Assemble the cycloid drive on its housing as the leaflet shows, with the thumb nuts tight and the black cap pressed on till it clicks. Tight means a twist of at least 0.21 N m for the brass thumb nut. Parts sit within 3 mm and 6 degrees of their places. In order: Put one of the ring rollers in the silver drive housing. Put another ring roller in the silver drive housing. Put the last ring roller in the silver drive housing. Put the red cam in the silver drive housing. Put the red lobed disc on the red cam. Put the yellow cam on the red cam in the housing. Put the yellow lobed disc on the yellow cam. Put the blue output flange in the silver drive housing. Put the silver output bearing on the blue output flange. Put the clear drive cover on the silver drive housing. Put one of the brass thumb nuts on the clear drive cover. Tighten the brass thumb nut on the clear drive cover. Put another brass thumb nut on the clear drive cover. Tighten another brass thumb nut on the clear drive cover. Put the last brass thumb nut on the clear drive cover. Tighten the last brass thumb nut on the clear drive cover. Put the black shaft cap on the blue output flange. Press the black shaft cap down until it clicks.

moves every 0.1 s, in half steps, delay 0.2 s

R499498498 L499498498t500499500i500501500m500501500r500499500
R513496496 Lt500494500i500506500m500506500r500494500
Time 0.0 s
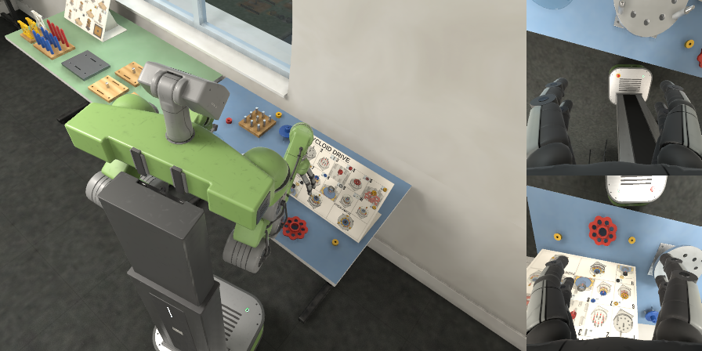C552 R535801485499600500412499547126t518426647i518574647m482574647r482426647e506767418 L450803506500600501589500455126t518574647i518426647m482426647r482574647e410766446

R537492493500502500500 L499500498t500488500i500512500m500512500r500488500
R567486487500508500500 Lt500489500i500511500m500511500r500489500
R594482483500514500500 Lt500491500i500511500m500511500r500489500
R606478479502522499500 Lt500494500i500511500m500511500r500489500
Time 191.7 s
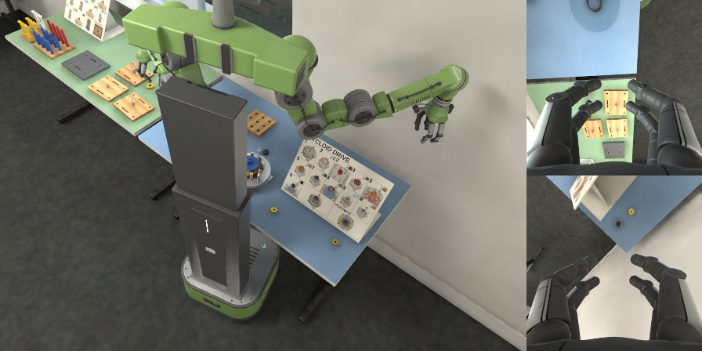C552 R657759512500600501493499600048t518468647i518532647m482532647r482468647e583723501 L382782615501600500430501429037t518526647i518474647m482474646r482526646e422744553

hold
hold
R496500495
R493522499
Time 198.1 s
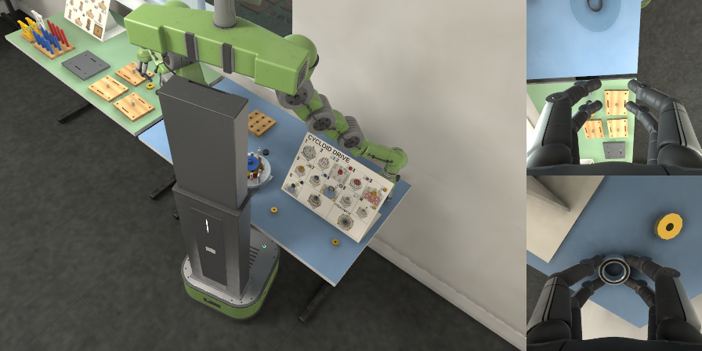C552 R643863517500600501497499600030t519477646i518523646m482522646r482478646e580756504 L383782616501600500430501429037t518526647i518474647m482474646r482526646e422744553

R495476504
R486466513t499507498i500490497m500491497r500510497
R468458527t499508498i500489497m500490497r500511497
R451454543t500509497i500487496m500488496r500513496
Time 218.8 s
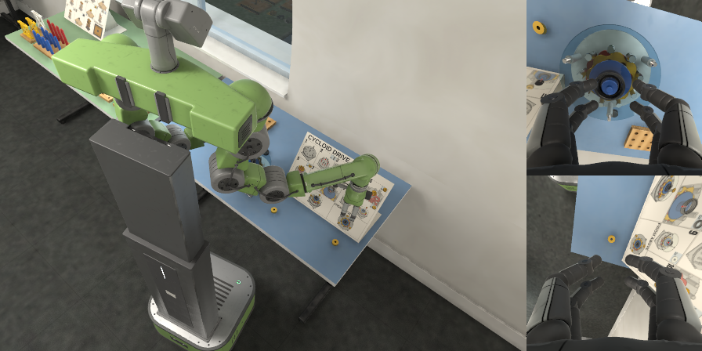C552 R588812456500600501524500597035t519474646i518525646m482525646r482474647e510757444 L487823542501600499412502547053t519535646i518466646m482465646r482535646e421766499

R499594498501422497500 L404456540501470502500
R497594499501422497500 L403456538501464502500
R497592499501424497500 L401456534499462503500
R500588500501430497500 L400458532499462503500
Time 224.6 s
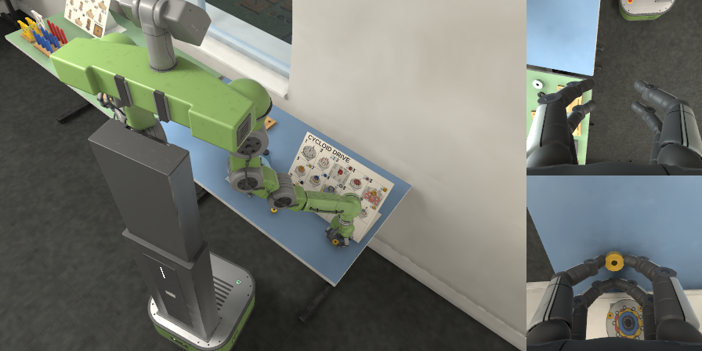C552 R586863458499600501427499569020t519483645i518518646m482505641r482495642e518766445 L352781568501600500450501414056t519536646i518464646m482464646r482536646e390743505

R500494500t499519492i500471486m500485492r500515492
R500484500i500471487
R492468506500496500500t500519492
R481454520500488500500i500472487m500486492
R465446537500470500500t500519492m500486493r500514492
R450444553500446500500t500518492i500473488m500487493r500514493
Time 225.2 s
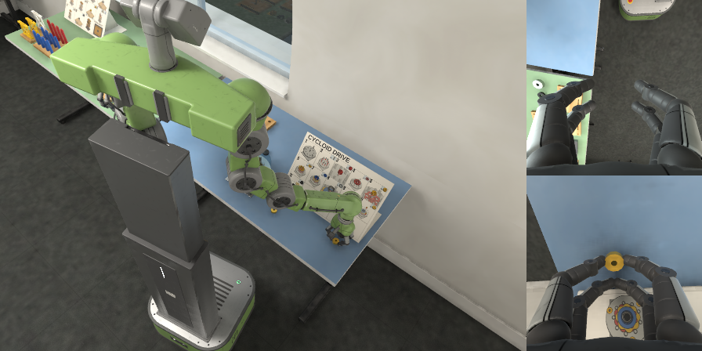C552 R584857460499600501425499566020t519482646i518518646m482505642r482495642e514766445 L353781568501600500450501414056t519536646i518464646m482464646r482536646e390743505

R446448559501430502500
R452456557501422502500
R455460555501418502500
R457462554501418502500
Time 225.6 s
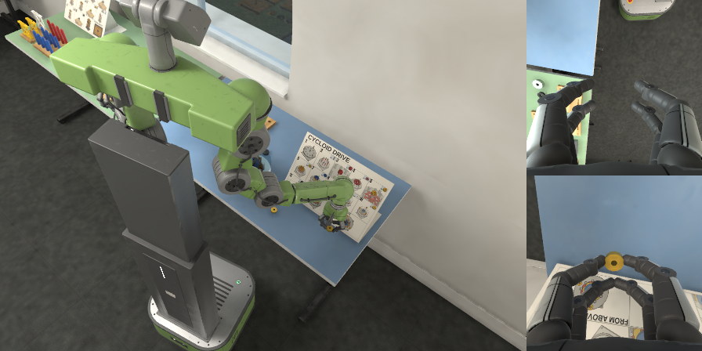C552 R574847470500600500406500533020t518482646i518518646m482505642r482494642e503764445 L352782568501600500450501414056t519536646i518464646m482464646r482536646e390743505

R457464554501418502500
R455466555501418502500
R455466555501418502500
R455468555501418502500
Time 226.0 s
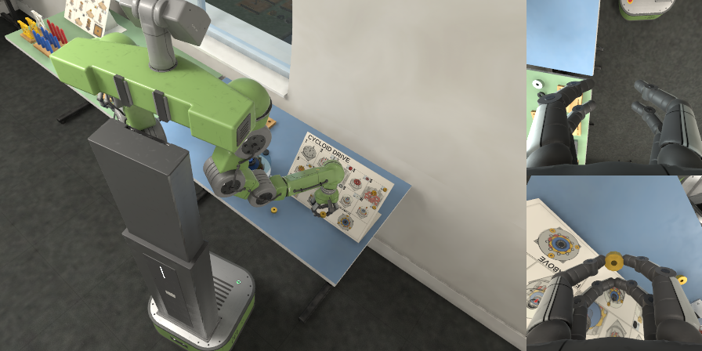C552 R564839481499600499404499473020t518482646i518518646m482505642r482494642e498762445 L352782568501600500450501414056t519536646i518464646m482464646r482536646e390743505

R454470553501420502500e490480503
R455472555501420502500
R454474556503420501500
R450474557503418501500i500474488r500513493
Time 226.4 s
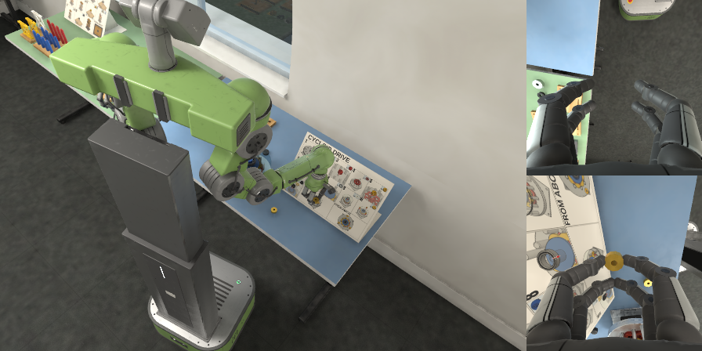C552 R554833492500600499436499423020t518482646i518518646m482505642r482494642e496758446 L352782568501600500450501414056t519536646i518464646m482464646r482536646e390743505

R450472557501420502500
R451474555501420502500
R453476554501420502500
R448476554501418502500
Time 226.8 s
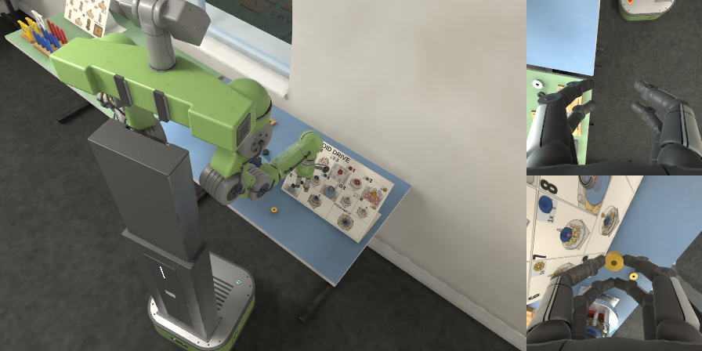C552 R543826505500600499498499400020t518482646i518518646m482505642r482494642e495756448 L352782568501600500450501414056t519536646i518464646m482464646r482536646e390743505

R446476555501418502500
R446478555503420501500
R447482556503420501500
R451484559500420500500
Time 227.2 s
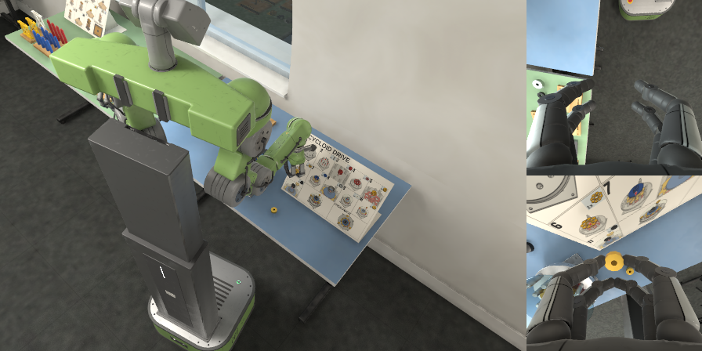C552 R534822515500600498549498413020t518482646i518518646m482505642r482494642e495753452 L352782568501600500450501414056t519536646i518464646m482464646r482536646e390743505

R453486560500418500500
R455486559501418502500e505480542
R454490557501420502500e502480541
R453492558501420502500
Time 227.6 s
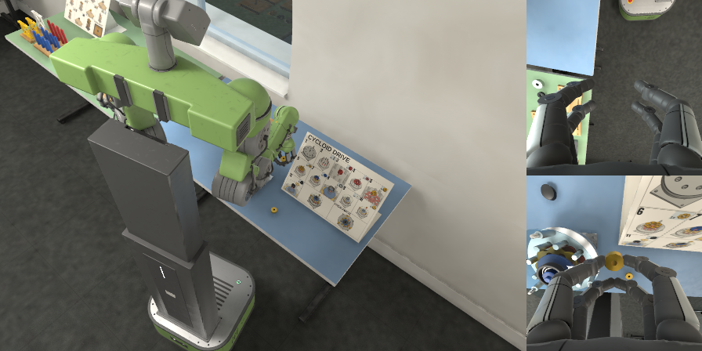C552 R524819530501600499593498462020t518482646i518518646m482505642r482494642e496750460 L352782568501600500450501414056t519536646i518464646m482464646r482536646e390743505

R450496562501424502500
R445500571503430501500
R447512565503446501500
R456526552503468501500
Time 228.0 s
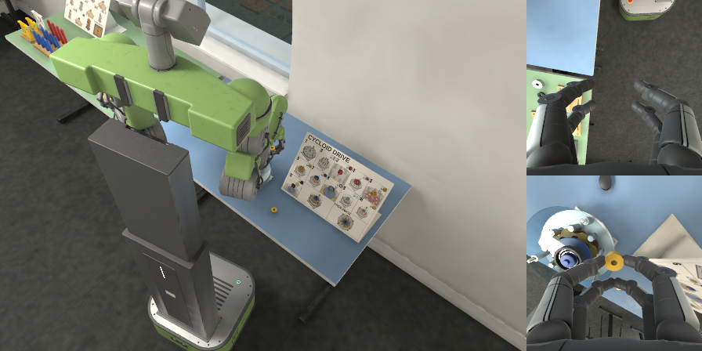C552 R515818542501600499599499511020t518482646i518518646m482505642r482494642e496747471 L352782568501600500450501414056t519536646i518464646m482464646r482536646e390743505

R471536532503486501500
R486540511
R496532497
R500514496
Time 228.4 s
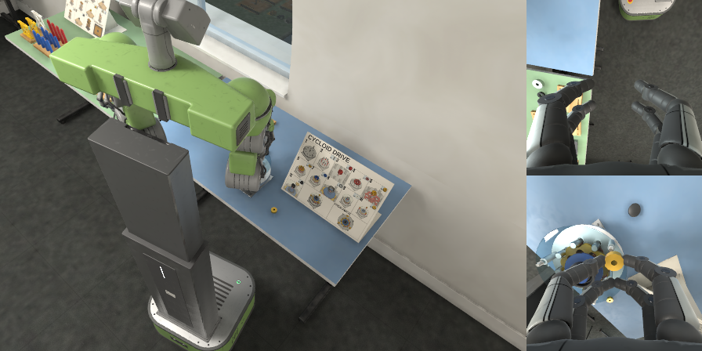C552 R507825553501600499595499533020t518482646i518518646m482505642r482494642e494748479 L352782569501600500450501414056t519536646i518464646m482464646r482536646e390743505

hold
hold
hold
hold
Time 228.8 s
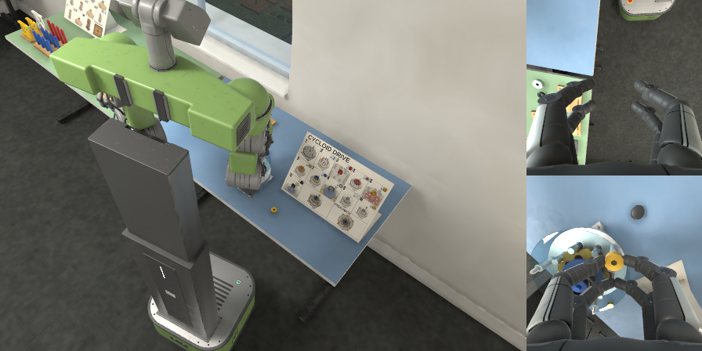C552 R506828553501600500595499532020t518482646i518518646m482505642r482494642e494749479 L352782568501600500450501414056t519536646i518464646m482464646r482536646e390743505

hold
R505500496
hold
hold
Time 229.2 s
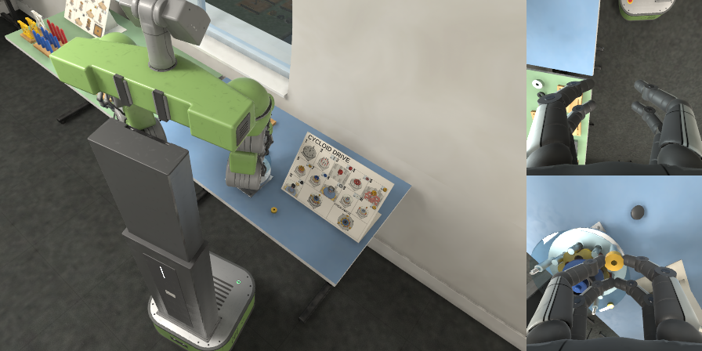C552 R507828553501600500595499532020t518482646i518518646m482505642r482494642e494749479 L352782568501600500450501414056t519536646i518464646m482464646r482536646e390743505

hold
R498502496
R496506495
R496508495
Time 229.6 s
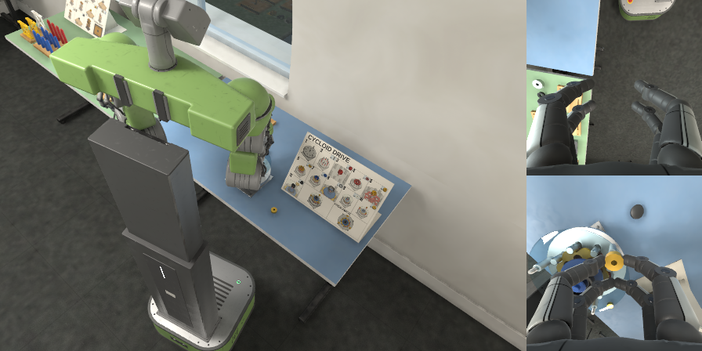C552 R507828552501600500595499532020t518482646i518518646m482505642r482494642e494749479 L352782568501600500450501414056t519536646i518464646m482464646r482536646e390743505

R498510496i499474488 L501498497
R500510496i499474488
R500508496i499474488
Ri499474488
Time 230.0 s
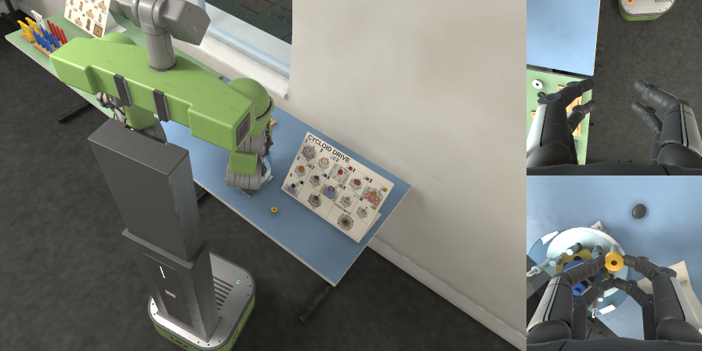C552 R506831552501600500595499532020t519482646i518518646m482505642r482494642e494750479 L352782569501600500450501414056t519536646i518464646m482464646r482536646e390743505

Ri499473488
Ri499473488
Ri499473488
R500500496500502500500i499473488
R499500494500516500500i499473488
R497500493500534500500i499473488
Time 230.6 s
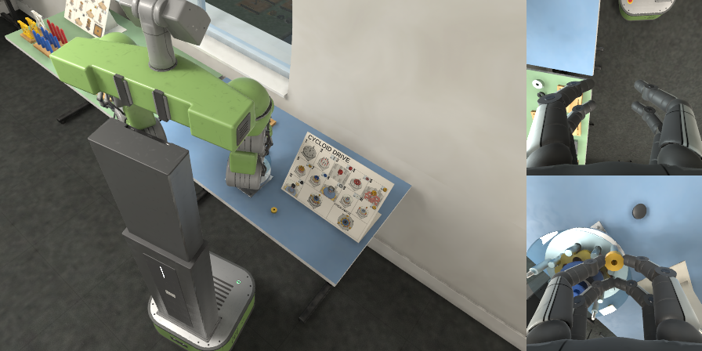C552 R506831552501600501595499532020t519483646i518518646m482505642r482494642e494750479 L352782569501600500450501414056t519536646i518464646m482464646r482536646e390743505

R494500492500556500500t500518493i499474488
R489500492500574500500i499474488
R486500494500596500500i499474488
R483500497498610501500i499474488
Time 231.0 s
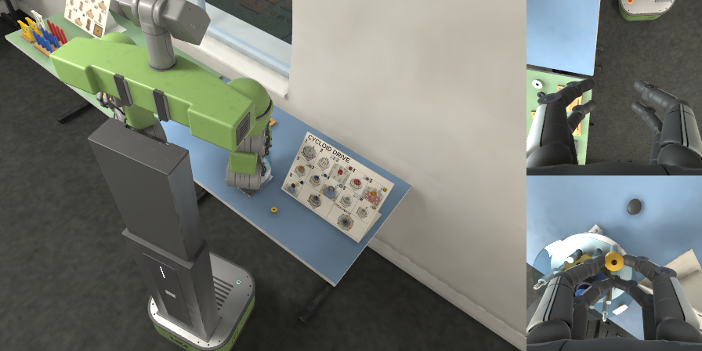C552 R505831552501600500600499502020t519482646i518518646m482505642r482494642e494752478 L352782569501600500450501414056t519536646i518464646m482464646r482536646e390743505

R483500502499616503500t500517493i499475489m500488494r500512494
R485500505500618500500i499475489m500489494
R488502508500618500500i499475489r500511494
R492502511500618500500i499476489
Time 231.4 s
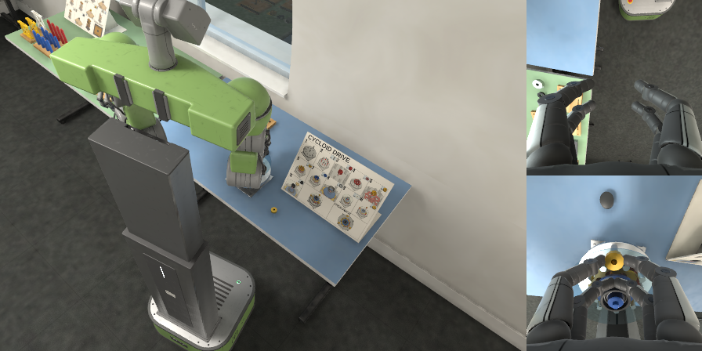C552 R500831553501600499564499423020t519482646i518518646m482505642r482494642e493754479 L352782569501600500450501414056t519536646i518464646m482464646r482536646e390743505

R494502512500618500500t500517493i499476490m500489495
R500502513500618500500i499476490
R502502513501618502500i499476490
R506502513501618502500i499476490
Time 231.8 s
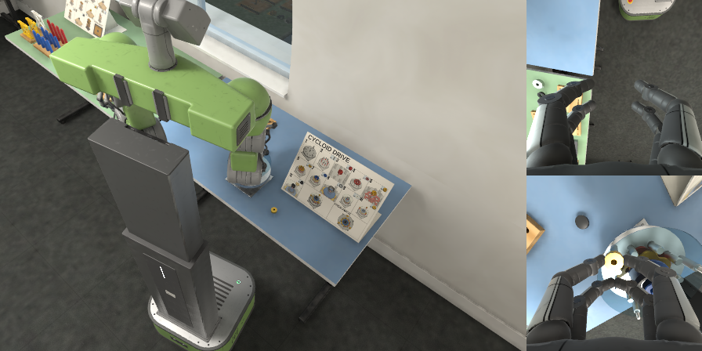C552 R498831556500600499495499400020t519482646i518518646m482505642r482494642e493755482 L352782568501600500450501414056t519536646i518464646m482464646r482536646e390743505

R509502509501618502500i499476490
R510502506500618500500i499476490
R513504505500618500500
R517504503501618502500i499477490
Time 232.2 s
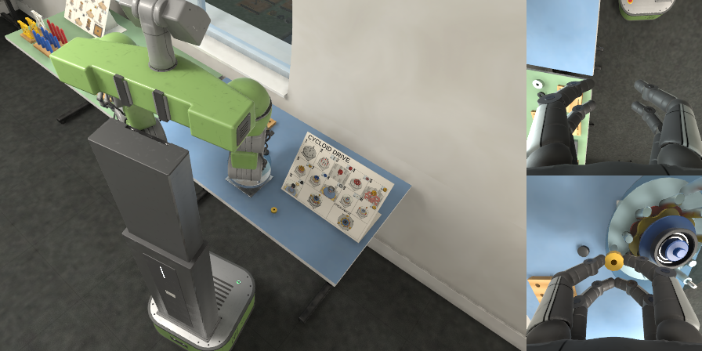C552 R499831561500600500415500447020t519482646i518518646m482506642r482494642e493756484 L352782568501600500450501414056t519536646i518464646m482464646r482536646e390743505

R517502498501618502500
R514502493500618500500
R515502490500618500500
R514502487501618502500
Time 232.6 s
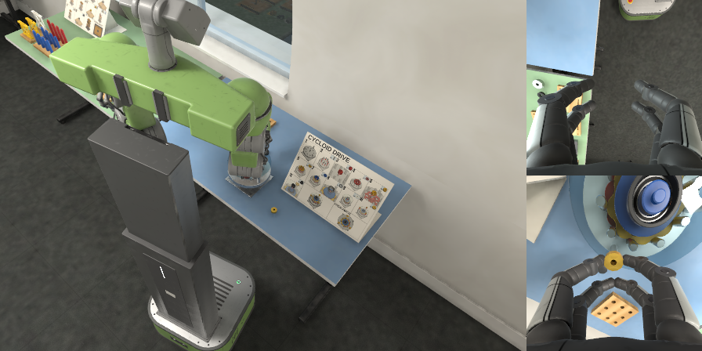C552 R503831563499600501402499518020t519482646i518518646m482506642r482494642e494758485 L352782568501600500450501414056t519536646i518464646m482464646r482536646e390743505

R512502483501618502500
R510502480500618500500
R507502479500618500500
R504502476500618500500
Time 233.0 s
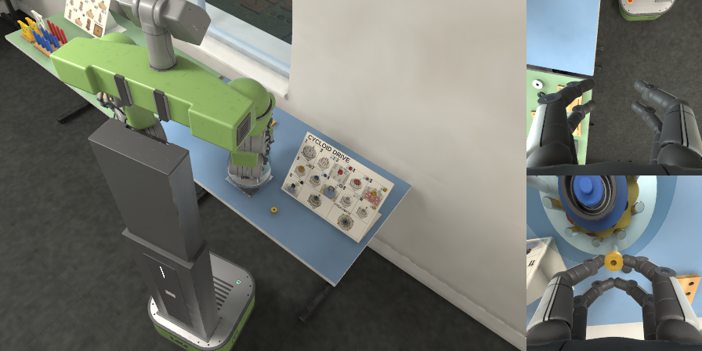C552 R507831561500600501449499586020t519482646i518518646m482506642r482494642e495760483 L352782569501600500450501414056t519536646i518464646m482464646r482536646e390743505

R499502476500618500500
R497502479500610500500
R498502486500572500500
R498502492t500515493i499476490m500490495r500510495
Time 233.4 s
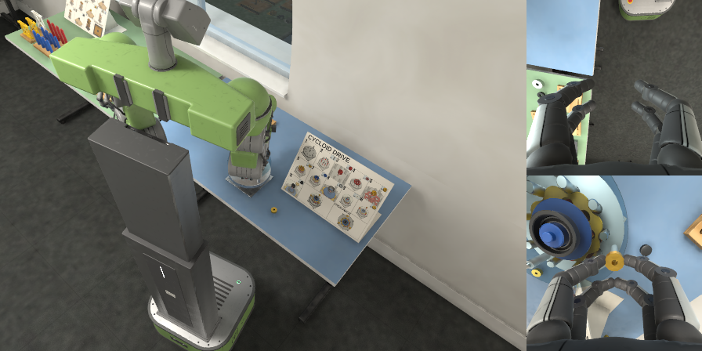C552 R509831556501600501531499595020t519483646i518519646m482506642r482494642e495763479 L352782569501600500450501414056t519536646i518464646m482464646r482536646e390743505

Ri499477491
Rt500515494i499477490
R500502496498498501500t500511495i499482493m500492496r500508496
R503502496500486500500t500504499i500493498m500497499r500503499
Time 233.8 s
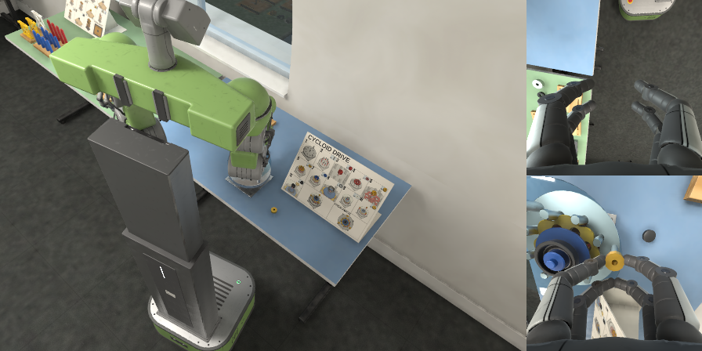C552 R509831555501600501550499586020t519483646i518519646m482506642r482494642e495763479 L352782569501600500450501414056t519536646i518464646m482464646r482536646e390743505

R504502498500468500500t500499500i500500501m500501500r500499500
R504502505500432500500t500499500i500501500m500501500r500499500
R503500512500398500500t500498500i500501500m500502500r500498500e502480519
R501498515500382500500t500497500i500500499m500502500r500498500
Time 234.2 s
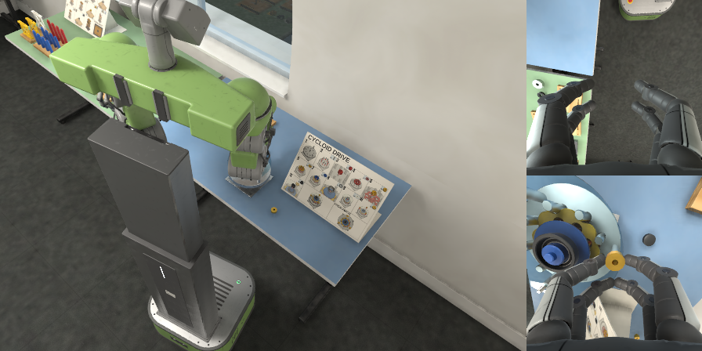C552 R509832556500600501527499596024t519482646i518522647m482507643r482493643e495763479 L352782568501600500450501414056t519536646i518464646m482464646r482536646e390743505

R497498517500380500500t500495500i500503499m500507501r500493501
R494498516500380500500t500495501m500512503r500489503
R491500513500378500500t500498500i500502500m500512503r500488503
R486500509500378500500i500499500m500509502r500491502
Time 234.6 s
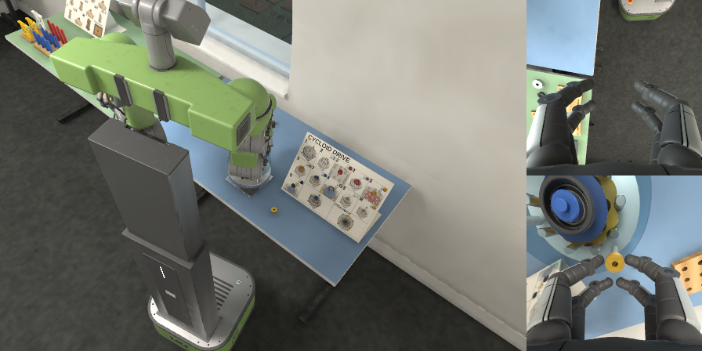C552 R507832562499600500435499576033t519476646i518525646m482516644r482484645e495759484 L352782569501600500450501414056t519536646i518464646m482464646r482536646e390743505

R486498507502380499500t499500500m500505501r500494501
R484496503503380501500m500503501
R481500498500380500500m500502501r500498501
R482500495500380500500i500500501
